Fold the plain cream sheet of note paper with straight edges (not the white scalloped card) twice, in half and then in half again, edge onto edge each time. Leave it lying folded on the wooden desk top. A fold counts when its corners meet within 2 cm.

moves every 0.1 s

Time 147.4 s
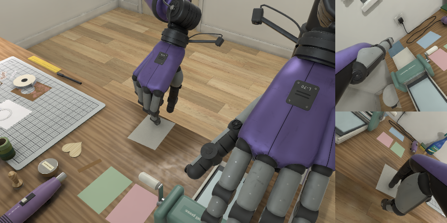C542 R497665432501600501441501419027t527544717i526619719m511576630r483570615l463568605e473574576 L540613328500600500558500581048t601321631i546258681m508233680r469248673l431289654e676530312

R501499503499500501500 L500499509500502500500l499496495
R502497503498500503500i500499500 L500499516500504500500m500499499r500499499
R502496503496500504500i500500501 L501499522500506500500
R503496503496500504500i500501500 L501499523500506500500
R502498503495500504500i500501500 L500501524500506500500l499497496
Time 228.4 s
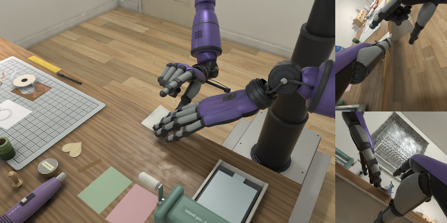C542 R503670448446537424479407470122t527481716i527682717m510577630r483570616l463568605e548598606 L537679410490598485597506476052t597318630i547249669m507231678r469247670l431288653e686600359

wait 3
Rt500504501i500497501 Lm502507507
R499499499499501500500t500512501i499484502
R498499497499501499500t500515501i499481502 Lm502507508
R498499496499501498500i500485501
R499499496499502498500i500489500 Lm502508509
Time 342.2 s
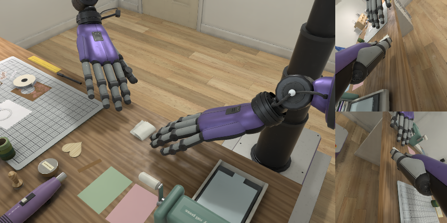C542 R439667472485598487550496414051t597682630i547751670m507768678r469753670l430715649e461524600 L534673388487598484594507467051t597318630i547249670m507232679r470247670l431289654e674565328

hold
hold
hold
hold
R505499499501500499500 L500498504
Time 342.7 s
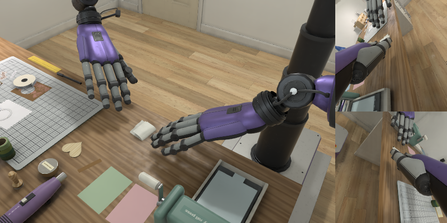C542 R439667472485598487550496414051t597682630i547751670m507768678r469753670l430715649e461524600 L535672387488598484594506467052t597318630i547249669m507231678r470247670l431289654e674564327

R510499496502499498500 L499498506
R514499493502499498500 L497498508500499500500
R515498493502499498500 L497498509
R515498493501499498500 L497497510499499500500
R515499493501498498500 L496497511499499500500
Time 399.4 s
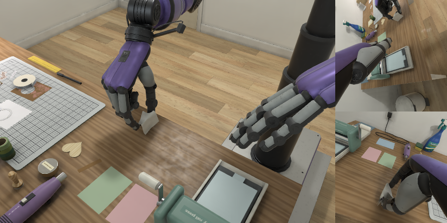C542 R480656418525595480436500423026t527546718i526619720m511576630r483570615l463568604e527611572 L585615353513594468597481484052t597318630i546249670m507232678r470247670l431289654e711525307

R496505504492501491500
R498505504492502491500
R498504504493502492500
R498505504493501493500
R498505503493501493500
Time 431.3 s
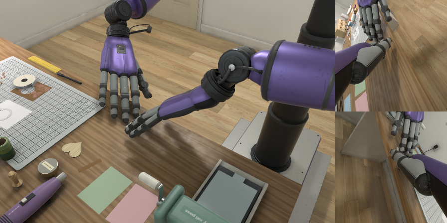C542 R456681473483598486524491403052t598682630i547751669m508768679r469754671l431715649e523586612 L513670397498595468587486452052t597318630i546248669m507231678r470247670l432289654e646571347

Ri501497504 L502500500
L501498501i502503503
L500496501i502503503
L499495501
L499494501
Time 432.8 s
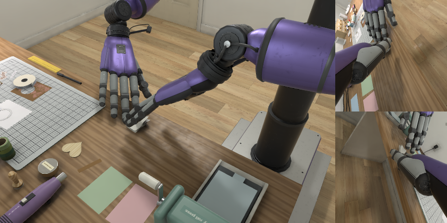C542 R456681474484598486525490404052t598682630i547751669m508769679r469754671l431715649e523586612 L512657398501594465586481453052t597318630i547249670m507231679r470247670l432289654e641564345

Ri501496504 L503491498
L502494498
Rm501498502 L502497499
L501498500
hold
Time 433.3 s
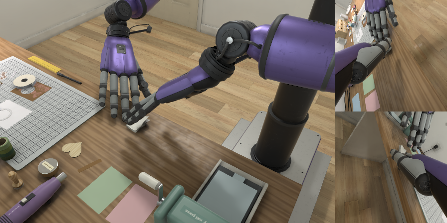C542 R456681473483598486524491403052t598682630i547751669m508769678r469754671l431715649e523586612 L513655397502594466586481453052t597318630i547249670m507231679r470247670l432289654e642563344

Rm501497502
hold
L501500501
Rm500496505
Rm500495506 L503501504500499500500
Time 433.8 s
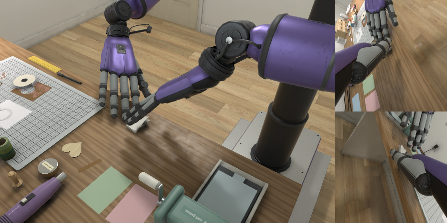C542 R456681473484598486524491403051t598682630i547751669m508768678r469754671l431715649e523586611 L513655397502594466586481453052t597318630i547249670m507231679r470247670l431289654e642563344

R502505502 L505502507500497500500
R501506503m501497504 L507503509499495500500
R501506503 L507504510499494500500
R501506503 L507505511500494499500
R502506503i500497504m500497503 L507505511500495499500
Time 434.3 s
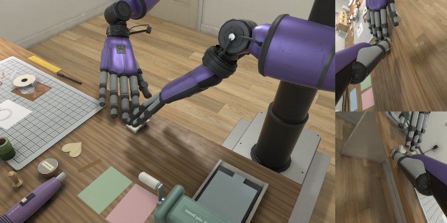C542 R456682473484598486525490404052t598682630i547751669m508768678r469754671l431715649e523586611 L516658402506594467591481462052t597318630i547249670m507231679r470247670l432289654e642567347

R502507503 L506504510499496500500
R502507502 L505504509499496500500
R502507502i501496505 L504506506
R502507502m501497504 L502508502
R501507502 L501508500
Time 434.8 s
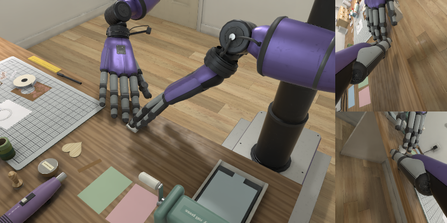C542 R456682473484597485525489404052t598682630i547752669m507769678r469754671l431715649e523586612 L518661404507594466592481467052t597318630i547249670m507231679r470247670l432289654e643571349

R501508502 L502507500
Ri501496504m501497504 L502507500
R502508502 L502508499
R502508502m500496505 L502508500
R503508503i500495506 L502508500e499500500
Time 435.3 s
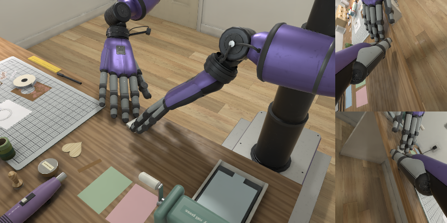C542 R455683473484597484525488404053t598682630i547752668m508770677r469754671l431715649e523587611 L519665404508594466592481466052t597318630i547249670m507231679r470247670l432289654e644572350

Ri500494506m500496505 L502508501
Ri500494507 L501507500
R502507502m501496504 L502506500
Ri501493508m501497503 L503506500
Rm501497504 L503507500
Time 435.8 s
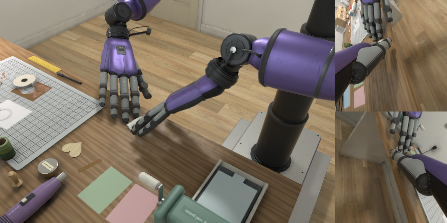C542 R455683473484597484525488404053t598682630i547752668m507770677r469754671l431715649e523587612 L519669404506594467592482466053t597318630i546248669m507230677r470247670l432289654e645573350

Rm501495505 L503508499i501501500m501501501
Ri501493508 L504508499m502502501
Rm501497504 L504508499
Ri501493508m501495505 L502506498498501496500i502502502m502503503
Rm501495506 L501505497498503496500i502503504
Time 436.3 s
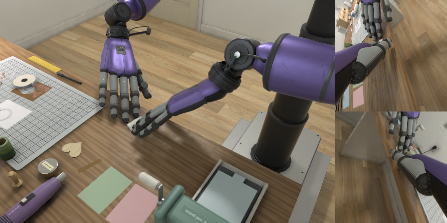C542 R455683473484597484525488404053t598682630i547752668m508769678r469754671l431715649e523587611 L520670403504594467593485466054t597318630i546247667m507230675r470247670l432289654e648575350

Ri501492509m501496504 L499505496498504495500i502504504m502504505
Rm501495506 L498505496498504495500i502504505
L498504496498504495500m503504505
L498505495498505495500
L497505494497505495500i503503504
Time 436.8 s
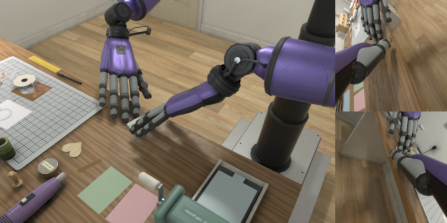C542 R456683473484597483525488404052t598682630i547751669m508769678r469754671l431715649e523587611 L517670401500595468590486459052t597318630i546249669m507232679r470247670l432289654e648574348

Ri500492508 L497505494497505494500m504503503
Rm500495505 L497505495497504494500m503502503
Ri500492508 L497505495497504494500i502503503
L498506496497504494500m503502502
L499505496497503494500m503502502
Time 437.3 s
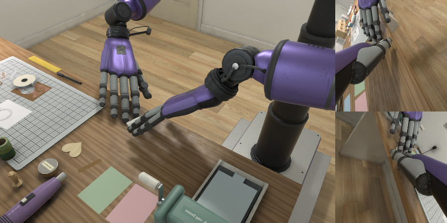C542 R456683473484597483525488404051t598682630i547751669m507768678r469754671l431715649e523587611 L515670398497595468587487452051t597318630i547250670m507233680r470247670l432289654e648571346

Ri501492509m501495505 Lm503501501
L501505499
hold
Rm501495506
hold
Lm502501501
Rm501496505
Li501502502
Li500502502
L501505501m502500501
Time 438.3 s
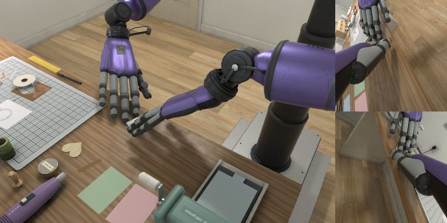C542 R456683473484597483525488404052t598682630i547751669m508768679r469754671l431715649e523587611 L515670398497595469586486452051t597318630i547249669m508232679r470247670l432289654e647571346

L500505502
hold
Ri500493509 L499505502
L499505502m502501500
Ri500492509m501496504 L499505502496501494500i501501502
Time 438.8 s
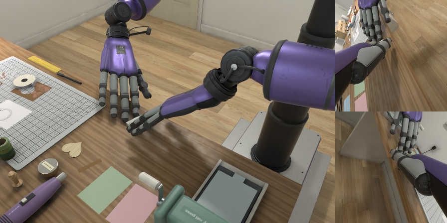C542 R455683473484597483525487404052t598682630i547751670m507768679r469754671l431715649e524587612 L514670399497595469587487452051t597318630i546250670m507232679r470247670l432289654e647571346

Ri500491510 L500504503
L500504503
Ri500492508 L499505503
Ri499491509 L499505503
Ri499492508m502498503 Li503500500
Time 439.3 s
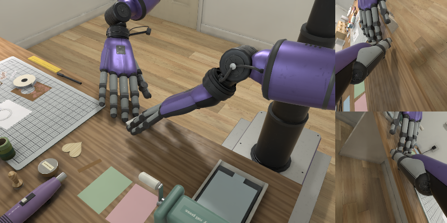C542 R455683473484597483525487404051t598682630i547751670m507767679r469754671l431715649e523587611 L514670400497595469586487451051t597318630i545250671m508232679r470247670l432289654e646571347

Ri499493507 Lm502500500
Li504500499
Ri500493507m502498502 Li504500499
Lm501500500
L500504502
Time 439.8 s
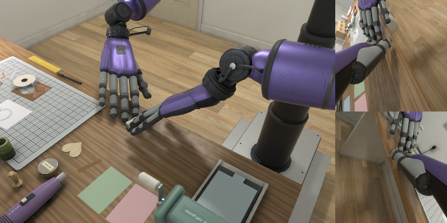C542 R455683473484597483524487404052t598682630i547751669m507768679r469754671l431715649e524587612 L514670400497595469586486452051t597318630i546249669m509232678r470247670l432289654e646571347

Ri500493507 Li504500500
hold
Li504499500m500500501
Ri500492509 L500505502
Rm503497503 L499504503m500500501
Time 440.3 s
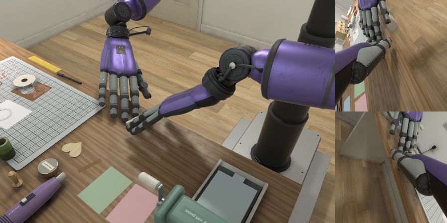C542 R455683473484597483524488404052t598682630i546751669m507768678r469754671l431715649e524587612 L514670400497595468586486452052t597318630i548248669m508231678r470247670l432289654e646571347

L499505503
Ri501493508 L498505503i502501501
Li502501501
L499504503i501501501
L498504504i501501501m501500499
Ri500493508
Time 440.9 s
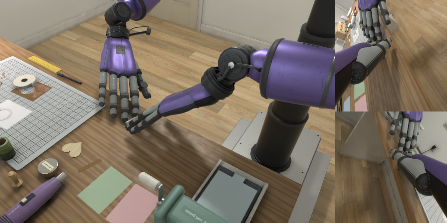C542 R455683473484597483524487404051t598682630i547751670m508768678r469754671l431715649e524587612 L513670401497595469586487451051t597318630i547249670m507232680r470247670l432289654e645571348

Rm502498503 L499505503
Li502500499m502499498
hold
Rm502498502 Lm503498498
hold
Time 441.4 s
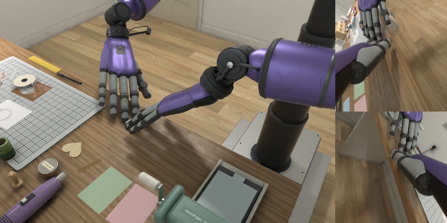C542 R455683473484597483524487404052t598682630i547751670m508768679r469754671l431715649e524587612 L512670401497595469586486452051t597318630i547249669m507232678r470247670l432289654e645571348

hold
L501502502
L501499502e481489506
L501497501m503499499
L500496500
L500496501
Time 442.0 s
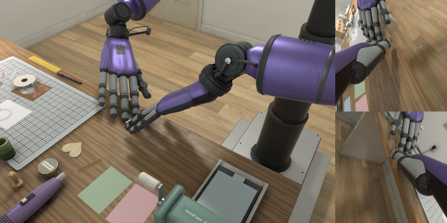C542 R455683473484597483524487404052t598682630i547751670m508768678r469754671l431715649e524587612 L513669401500594467586484452052t597318630i548249669m508231677r470247670l432289654e643569348

L500495501
Ri500493507 L501495500i500500501
L501494500m501500500
L501493500i499500501
L501491499i499500500m499501501
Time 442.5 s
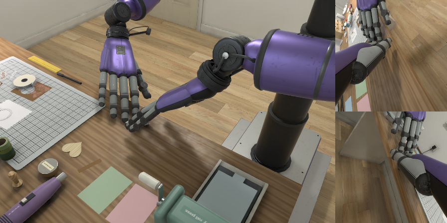C542 R455683473484597483524488404052t598682630i547751669m508768678r469754671l431715649e524587611 L513666401501594466585481452052t597318630i548249670m510231677r470247670l432289654e641567348

L502490499i499500500m498501501
L503489499
L503488498
Rm501498503 L503487497
Ri501493508 L504486496
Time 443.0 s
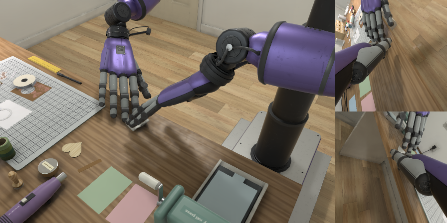C542 R455683473484597483524488404052t598682630i547751669m508769678r469754671l431715649e524587611 L514660399501594466585481451052t597318630i547249670m508232678r470247670l432289654e642565345

L505486494
Rm501498502 L505486493e500489492
L505486493
L506487493
Rm501497503 L506490494
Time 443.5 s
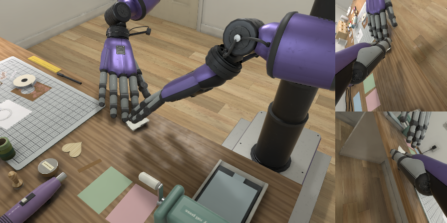C542 R455683473484597483524488404052t598682630i547751669m508769678r469754671l431715649e524587611 L517653396501594466585482451052t597318630i547249670m508232678r470247670l432289654e645561340

Ri501493509
L501498499
hold
Ri501492509
Ri501491510
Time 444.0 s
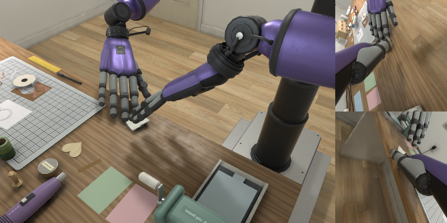C542 R455683473484597483525487404052t598682630i547751670m508768678r469754671l431715649e523587612 L517651394502594465585481452052t597318630i547249670m508232678r470247670l432289654e645560339

Ri501490510
hold
Ri501491509
R502506503i501494506e489508485
R502503504
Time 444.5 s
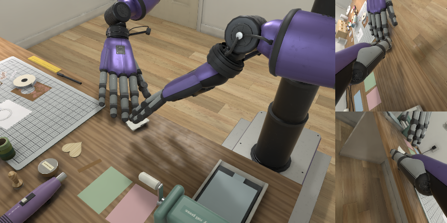C542 R455683473484597483524487404051t598682630i547751670m508768679r469754671l431715649e524587611 L517651394502594465585481452052t597318630i547249670m508232678r470247670l432289654e645560339

R502499504m500499502
R501497504
R501495504
R500494504i501495505m500499501
R500492503
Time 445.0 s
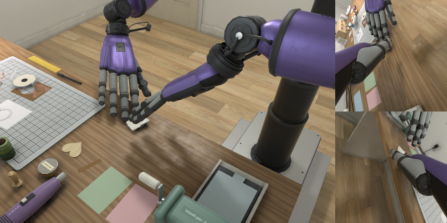C542 R455679475483598488525492403049t598682630i547747673m508767680r469754671l431715649e522586612 L517651394502594465585480452052t597318630i547249670m508232678r470247670l432289654e645560339

R500492503i501498502m500501499
R501490502i500499501m500501498
R503488499i500504496
R504488496i499505495
R506491493i499505495
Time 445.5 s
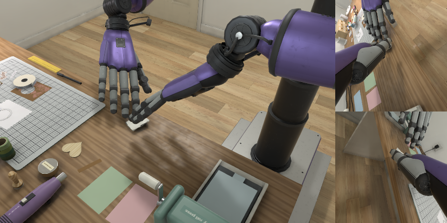C542 R456674474482598490525495403050t598682630i547749672m508768678r469754671l431715649e521584613 L517651394502594465585480452052t597318630i547249670m508232678r470247670l432289654e645560339

R507493491
R508496490
R509498490
R508501490
R506503492
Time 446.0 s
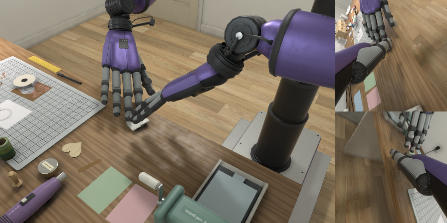C542 R459673469482598491525496403052t598682630i547751669m508768678r469754671l431715649e520586610 L517651394502594465585481452052t597318630i547249670m508232678r470247670l432289654e645560339

R504506495
R502507499
R501507501e498510488
R501506501
R502506501
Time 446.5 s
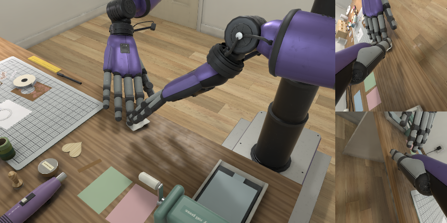C542 R460677467483598491525495403052t598682630i547751669m508768678r469754671l431715649e521588609 L517651394502594465585481452052t597318630i547249670m508232678r470247670l432289654e645560339

R501506501
R501507502
R500507501
R501507501
R501509501i500499501
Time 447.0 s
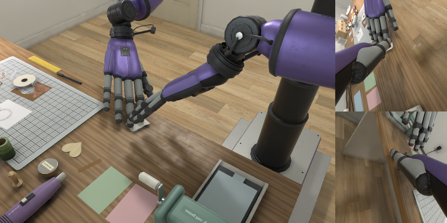C542 R460680467483598489525494403053t598682630i546752668m508769677r469754671l431715649e522589608 L517651394502594465585481452052t597318630i547249670m508232678r470247670l432289654e645560339

R501510502m500499502
R501511502i501498502m500498503
R502511502i501496504m500497504
R502510502m500496505
Ri501495506m500495506
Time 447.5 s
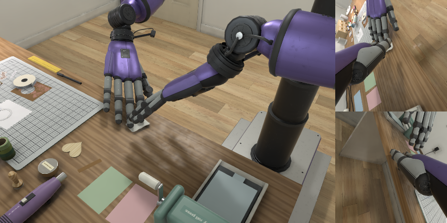C542 R460682466484598485525489404055t598682630i546754666m508771675r469754671l431715649e524589608 L518651394502594465585481452052t597318630i547249670m508232678r470247670l432289654e645560339

Ri501494507m500494507
Rm500494507
Ri501493508m500494508
Ri502493508m500493508
R502507503i502493508m500493508
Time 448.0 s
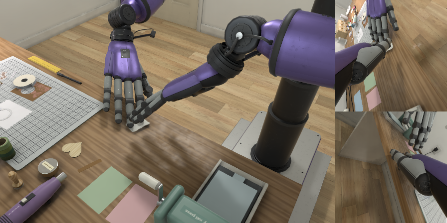C542 R460682466484597484525488404053t598682630i546752667m508770677r469754671l431715649e524589609 L518651394502594465585481452052t597318630i547249670m508232678r470247670l432289654e645560339

Ri502493508
Ri502493508m500493508
Ri502493508 L500502501
Ri502493509m499493508 L500507500500501500500
L501512499
Rm499493507 L501514498500501500500
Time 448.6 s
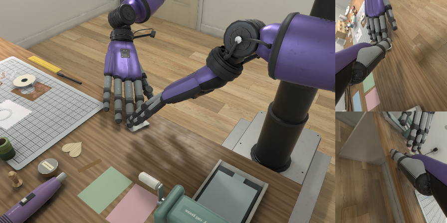C542 R460682466484597483525488404052t598682630i547752669m508768679r469754671l431715649e524589609 L517654394502594465585480451052t597318630i547249670m508232678r470247670l432289654e645561340

Ri502493508 L500515499500502500500
L500515499500502501500
Ri502493507 L500515499500501501500
L501513498500501501500
Ri501492507m500495505 L501510500
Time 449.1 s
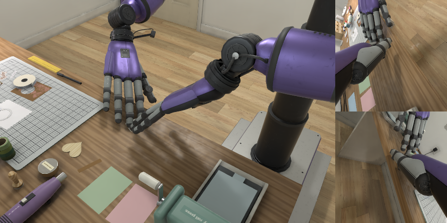C542 R460682466484597483525488404051t598682630i547751669m507767679r469754671l431715649e524589609 L517662393501594465583480449052t597318630i547249670m508232678r470247670l432289654e646564341

L501507500
Rm500495505 L501506500
L501505500
Rm500496505 L501505501
Ri502493508 L501504501
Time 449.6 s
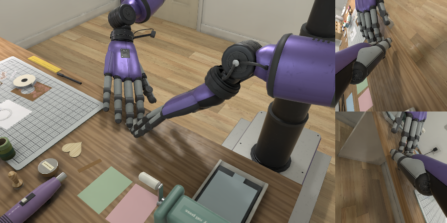C542 R460682466484597483525488404051t598682630i547751669m507768679r469754671l431715649e524590609 L517666392500594465583481448052t597318630i547249670m508232678r470247670l432289654e647566342

L502504500
Rm500496505 L502505500e497498501
L502506500
L501505500500501500500
L503506500i500500499
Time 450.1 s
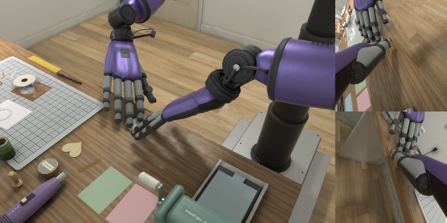C542 R460682466484597483524488404052t598682630i547751669m508768679r469754671l431715649e524589609 L518668392500594466583481448052t597318630i547249669m507232678r470247670l432289654e647566342

L504508500i500500499
Ri502493509 L505509501i500501500
L504509500i500501502
L504510500i501502503m503501502
L504510499
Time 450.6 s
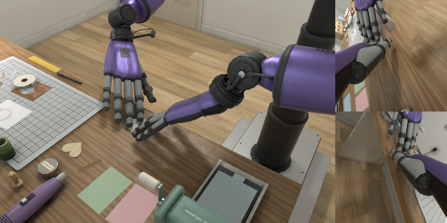C542 R460682466484597483524487404051t598682630i547751670m508768679r469754671l431715649e524589609 L518671392497595468584485448053t597318630i545247667m505230676r470247670l432289654e651568342

L504510499i502503504m504502503
Ri501493507m500497503 Li503504505
Li503505506m504503503
Li503504505m504503503
Rm500497503 Li503505505m504504504
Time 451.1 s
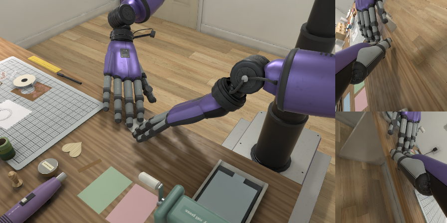C542 R460682466484597483525487404051t598682630i547751670m507768679r469754671l431715649e524589609 L518672392495595469584487448054t597318630i546247667m507230676r470247670l432289654e653569341

Lm504504505
Rm500498503 Li503505505m504505505
Li503506507m504505506
hold
Li503506507
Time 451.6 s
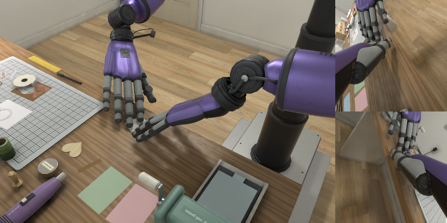C542 R460682466484597483524487404052t598682630i547751669m507768679r469754671l431715649e524589609 L518672392495595469585487448053t597318630i547248668m508231677r470247670l432289654e653569341

L504506500495501493500i502506507m504505506
R503508502 L503504500494501492500
R504508501 L503503501493501491500i502507507
Ri502493507 L503502501492501491500
R504509501m501498502 L503502501492501491500i502506507m503505505
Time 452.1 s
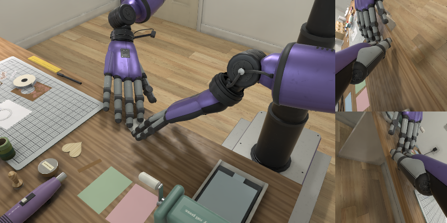C542 R460682466484597483524487404051t598682630i547750670m507768679r469754671l431715649e524589609 L518670392498594466584484449051t597318630i547250670m508232679r470247670l432289654e650568342

R504509501 L503502500492501491500i502506507
R504509500m501498501 L502502500492502491500i502505506
L502502500492501490500m503503504
R504508500 L502502501492501490500
Rm501499501 L503502501492501490500m502502503
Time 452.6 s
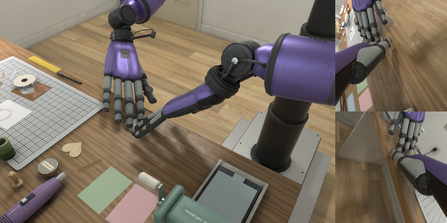C542 R461682465485597483524487404051t598682630i547750670m507767679r469754671l431715649e524590608 L518667393501592462584479450050t597318630i547250671m508233680r470247670l432289654e646566343

R505508501i502495506m501500501 L503503501492501490500i502504504
L502502501492501490500m502502502
L501502501492501490500i503503504m503502501
L501502502492501490500i503503503
Rm501500500 L501502502492501490500m503501501
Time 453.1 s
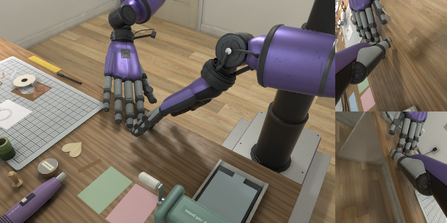C542 R461682465485597483524487404051t598682630i546750670m508768679r469754671l431715649e524590608 L518664393504590457583473451050t597318630i546251672m508233680r470247670l432289654e641563345

R504508500i503495506 L501503502492501490500i503502502e472497520
L502504502492501491500i503502502
Ri503496505 Li503501501m503500500
L502507501m503500500
L502507500i504501501m503499500
